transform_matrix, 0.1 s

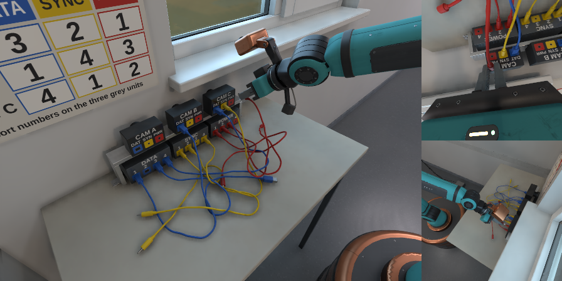R 651 344 159, 69 29 -66, -38 93 1, 12. Camera 131 655 506, 70 -26 -66, -37 -93 -3
matrix: -0.611 -0.379 0.695 0.651 -0.244 0.925 0.290 0.344 -0.753 0.008 -0.658 0.159; gripper: 0.012

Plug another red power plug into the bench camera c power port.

matrix: -0.660 -0.312 0.683 0.655 -0.215 0.950 0.227 0.348 -0.720 0.003 -0.694 0.162; gripper: 0.000
